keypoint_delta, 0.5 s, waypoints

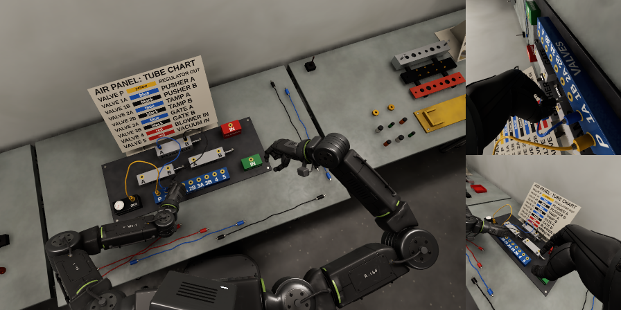R 109 841 282, -32 90 -28, -65 0 76, 14, tips 12 21 105, 13 58 105, 5 37 62, -8 34 56, -18 33 50. L -241 1130 291, -50 62 61, -77 0 -64, 3, tips 13 -28 104, 13 -51 105, 6 -38 53, -8 -36 47, -18 -35 43. Base. Camera 1220, -1 94 35, 100 1 0

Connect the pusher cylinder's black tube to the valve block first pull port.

R500500500504500496498500503t500500500i499501500m500500500r500500500l500500499 L501506500502500502495500496t501495499i501505499m500500501r500500501l501501501 B500500500
